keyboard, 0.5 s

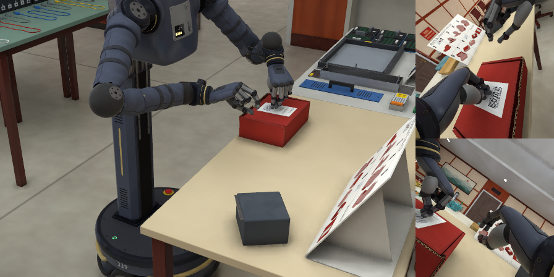R 151 690 1541, 79 59 -19, 57 -81 -13, 14, tips 15 32 124, 24 61 125, 6 61 125, -10 40 66, -21 39 60. L 237 740 1673, 3 99 -14, -19 14 97, 0, tips 15 -56 119, 23 -45 123, 5 -40 119, -10 -43 56, -22 -42 51. Base. Camera 1624, 1 46 89, 100 -1 0

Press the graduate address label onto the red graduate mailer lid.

R> a18 r11 s56 i1 q7 j2 L> a26 r6 w14 index 0 -1 0
